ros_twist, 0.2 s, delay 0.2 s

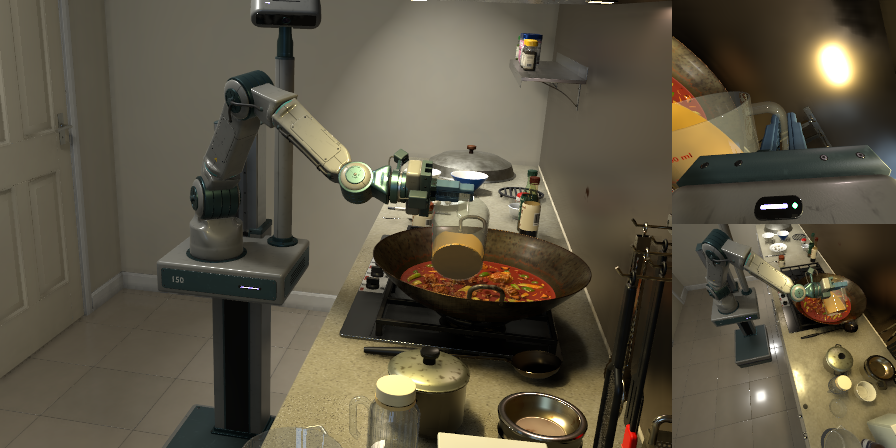R 396 661 350, -1 100 -1, 46 1 89, 10. Camera 1737 652 691, -94 -18 -30, -20 98 3

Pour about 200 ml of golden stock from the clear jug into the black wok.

twist: {linear: {x: -0.016, y: 0.000, z: 0.001}, angular: {x: -0.02, y: -0.12, z: 0.00}}
gripper: {position: 0.000}
